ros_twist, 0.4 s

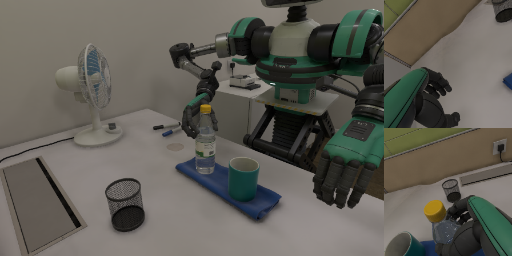R 499 -33 160, 25 75 -61, 95 -32 0, 49, tips 15 13 124, 21 75 125, 4 79 126, -13 77 121, -27 73 109. L 534 330 160, 0 0 -100, -100 9 0, 42, tips 15 -18 124, 21 -75 125, 4 -75 125, -13 -75 122, -27 -78 109. Camera 957 419 441, -61 -68 -39, -73 68 -3

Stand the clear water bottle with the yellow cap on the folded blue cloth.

right_twist: {linear: {x: 0.000, y: 0.001, z: -0.024}, angular: {x: 0.00, y: 0.00, z: 0.00}}
right_gripper: {position: 0.034}
right_thumb: {thumb_x: 0.000, thumb_y: 0.000, thumb_z: 0.000}
right_index: {index_x: 0.000, index_y: 0.000, index_z: 0.000}
right_middle: {middle_x: 0.000, middle_y: 0.000, middle_z: 0.000}
right_ring: {ring_x: 0.000, ring_y: 0.000, ring_z: 0.000}
right_little: {little_x: 0.000, little_y: 0.000, little_z: 0.000}
left_twist: {linear: {x: 0.000, y: 0.000, z: 0.000}, angular: {x: 0.00, y: 0.00, z: 0.00}}
left_gripper: {position: 0.042}
left_thumb: {thumb_x: 0.000, thumb_y: 0.000, thumb_z: 0.000}
left_index: {index_x: 0.000, index_y: 0.000, index_z: 0.000}
left_middle: {middle_x: 0.000, middle_y: 0.000, middle_z: 0.000}
left_ring: {ring_x: 0.000, ring_y: 0.000, ring_z: 0.000}
left_little: {little_x: 0.000, little_y: 0.000, little_z: 0.000}
